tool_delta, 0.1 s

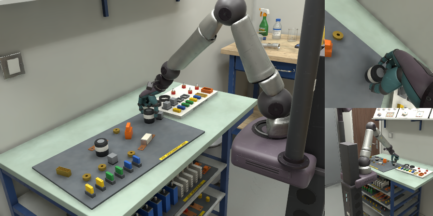R -84 603 1277, 0 100 0, -81 0 59, 38, tips 15 10 125, 15 83 126, 6 43 74, -10 40 66, -21 39 59. Base. Camera 654, -2 41 91, 100 4 0

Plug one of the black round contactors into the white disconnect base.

R500500501500500500498t500503500i500498500m500500500r500501500l500500500
